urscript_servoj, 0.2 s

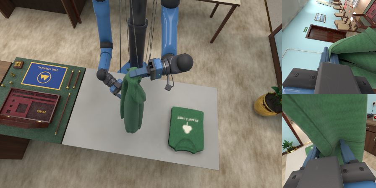R joints -10 16 98 63 -58 -54, 627 51 435, 50 85 -14, 86 -51 -1, 58. L joints 8 59 93 75 -89 -115, 668 79 794, 36 -93 -10, -7 8 -99, 7. Torso joints 803. Base. Camera 997 134 1396, -39 -1 -92, -13 99 4
servoj([-0.1731, 0.2833, 1.7137, 1.0932, -1.0160, -0.9492]) # right
rq_move(97) # right
servoj([0.1368, 1.0333, 1.6227, 1.3166, -1.5522, -2.0041]) # left
rq_move(236) # left
set_torso([0.803])
set_base([0.000, 0.000, 0.0000])

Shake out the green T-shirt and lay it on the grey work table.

servoj([-0.1763, 0.2840, 1.7148, 1.0900, -1.0144, -0.9456]) # right
rq_move(122) # right
servoj([0.1369, 1.0331, 1.6237, 1.3170, -1.5517, -2.0046]) # left
rq_move(239) # left
set_base([0.000, 0.000, 0.0002])
